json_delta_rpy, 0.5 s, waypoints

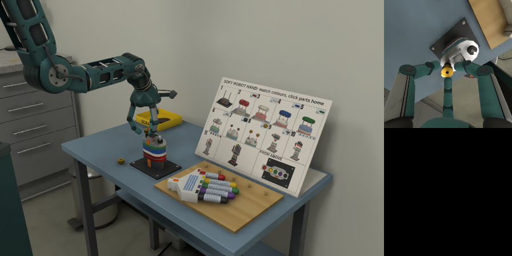R 476 -104 131, 0 0 -100, -100 3 0, 35, tips 0 -28 152, 20 12 150, -23 13 151. Base. Camera -506 -655 590, 86 34 -38, 37 -93 -1

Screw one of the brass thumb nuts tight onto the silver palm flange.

{"arm": {"position": {"x": 1.6, "y": -1.3, "z": 4.0}, "rotation": {"roll": 0.0, "pitch": 0.2, "yaw": 28.1}, "grip": 0.28, "thumb": {"thumb_x": 0.0, "thumb_y": -0.5, "thumb_z": 1.0}, "index": {"index_x": 6.1, "index_y": 3.7, "index_z": 3.1}, "middle": {"middle_x": -2.1, "middle_y": 1.0, "middle_z": 0.0}}}
